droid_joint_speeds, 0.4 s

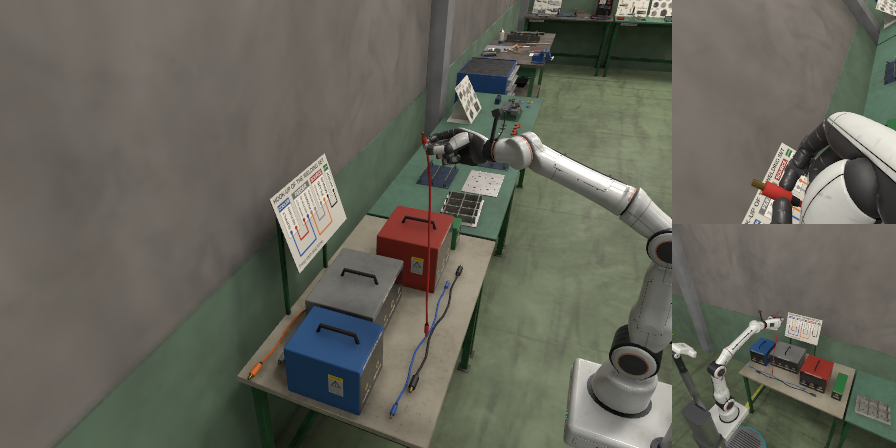R joints 9 -4 78 -23 35 94, 738 -93 756, 91 36 -20, 34 -93 -12, 0, tips 25 50 154, 27 80 156, 9 64 89, -15 61 79, -31 59 72. Torso joints 559. Base. Camera 353 1220 1318, 39 -76 -52, -89 -45 -3

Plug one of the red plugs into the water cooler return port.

[0.00, 0.00, 0.00, 0.00, 0.00, 0.00, 1.00, 0.000, 0.000, 0.000, 0.000, 0.000, 0.000, 0.000, 0.000, 0.000, 0.000, 0.000, 0.000, 0.000, 0.000, 0.000, 0.000, 0.000, 0.000, 0.000]
